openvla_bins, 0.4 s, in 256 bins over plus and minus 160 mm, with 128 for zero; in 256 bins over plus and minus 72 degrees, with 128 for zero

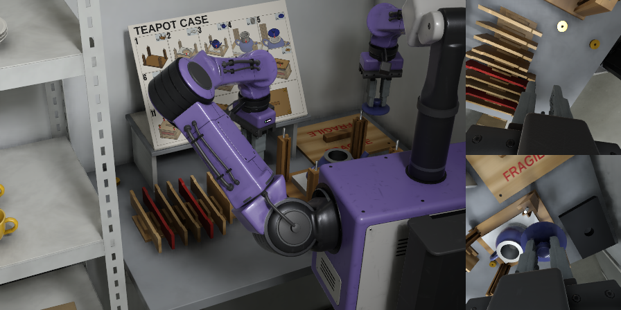R 356 -137 1885, -1 84 55, 100 -4 8, 21. L 45 -3 1705, 0 84 54, 61 43 -67, 24. Base. Camera 1133, 1 -84 -54

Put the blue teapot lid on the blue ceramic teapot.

80 181 116 128 134 132 34 128 128 128 128 128 128 64 128 128 128
